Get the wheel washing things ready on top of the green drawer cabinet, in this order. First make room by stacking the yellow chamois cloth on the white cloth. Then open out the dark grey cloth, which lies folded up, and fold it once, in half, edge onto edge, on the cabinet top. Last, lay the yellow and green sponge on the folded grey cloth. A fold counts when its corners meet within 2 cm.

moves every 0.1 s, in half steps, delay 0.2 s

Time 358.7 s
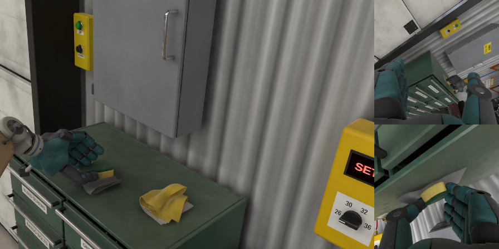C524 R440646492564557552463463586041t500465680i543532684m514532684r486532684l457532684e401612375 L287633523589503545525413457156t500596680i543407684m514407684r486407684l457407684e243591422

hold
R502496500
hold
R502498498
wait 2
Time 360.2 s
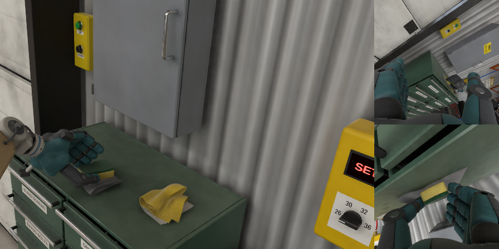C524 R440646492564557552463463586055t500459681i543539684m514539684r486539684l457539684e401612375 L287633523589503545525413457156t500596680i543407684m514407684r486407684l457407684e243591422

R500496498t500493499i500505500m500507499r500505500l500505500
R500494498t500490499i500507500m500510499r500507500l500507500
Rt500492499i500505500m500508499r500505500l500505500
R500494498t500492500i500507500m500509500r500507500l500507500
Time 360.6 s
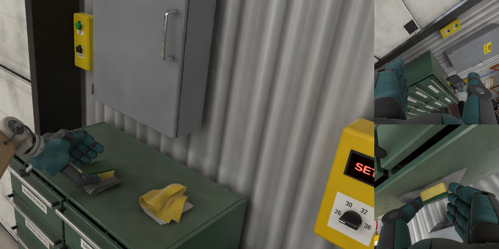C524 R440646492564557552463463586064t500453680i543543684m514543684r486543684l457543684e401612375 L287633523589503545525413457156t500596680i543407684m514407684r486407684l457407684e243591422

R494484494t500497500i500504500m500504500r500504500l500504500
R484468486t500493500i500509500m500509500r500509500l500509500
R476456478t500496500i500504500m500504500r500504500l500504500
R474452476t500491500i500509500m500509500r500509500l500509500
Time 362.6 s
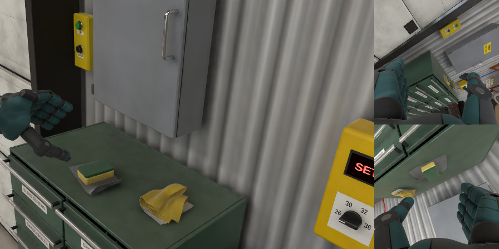C524 R422614479564557552463463586120t500426680i543571684m514571684r486571684l457571684e375612370 L287633523589503545525413457156t500596680i543407684m514407684r486407684l457407684e243591422

hold
hold
hold
hold
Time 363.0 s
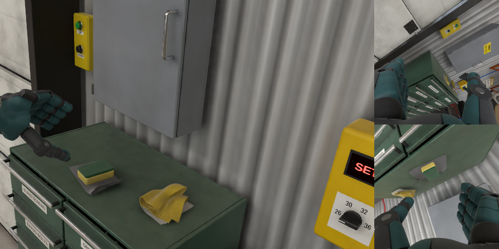C524 R422614479564557552463464586120t500426680i543571684m514571684r486571684l457571684e375612370 L287633523589503545525413457156t500596680i543407684m514407684r486407684l457407684e243591422

hold
hold
hold
hold
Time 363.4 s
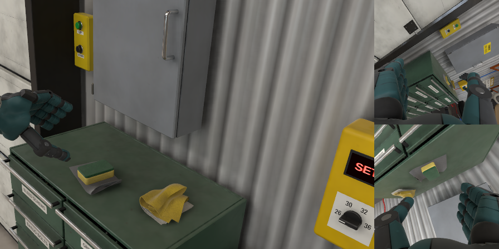C524 R422614479564557552463463586120t500426680i543571684m514571684r486571684l457571684e375612370 L287633523589503545525413457156t500596680i543407684m514407684r486407684l457407684e243591422

done
